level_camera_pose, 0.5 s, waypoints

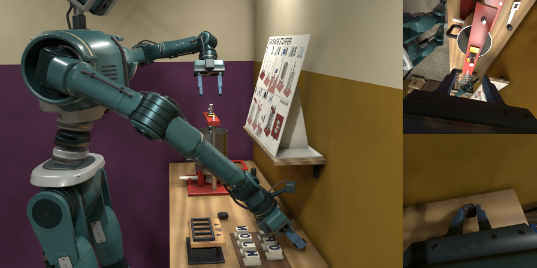R 241 499 1065, 67 74 8, 12 0 -99, 27. L 30 173 1610, 4 87 -49, 100 -1 7, 58. Base. Camera 1326, 0 20 98, 100 1 0
R560625516567574508512500401027 L508543653504587451600499507058 B500500500

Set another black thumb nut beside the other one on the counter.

R556623545567574499499500400000
